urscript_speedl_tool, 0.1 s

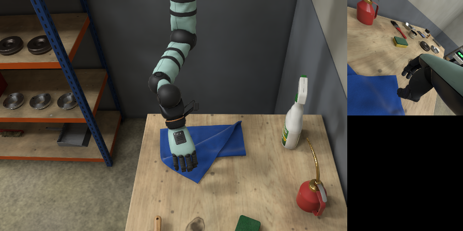R -38 921 613, -1 100 -1, 29 0 -96, 35, tips 15 22 124, 23 71 125, 5 72 125, -13 73 122, -33 73 109. Base. Camera 1004, -7 75 66, 100 10 0

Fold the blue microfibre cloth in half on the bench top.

speedl(in_tool([0.006, 0.011, 0.020, 0.00, 0.01, -0.19]), a=5)
rq_move(163)
set_thumb([0.000, 0.000, 0.000])
set_index([0.000, 0.000, 0.000])
set_middle([0.000, 0.000, 0.000])
set_ring([0.000, 0.000, 0.000])
set_little([0.000, 0.000, 0.000])
set_base([0.000, 0.000, 0.00])
